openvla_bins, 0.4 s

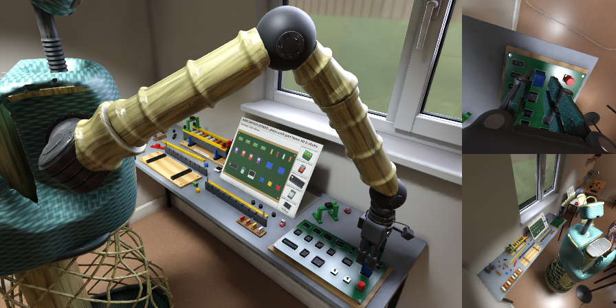R 402 302 910, 0 88 47, -73 33 -60, 28. Base. Camera 1515, -1 -88 -47

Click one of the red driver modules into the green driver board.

91 83 149 128 183 158 55 128 128 128
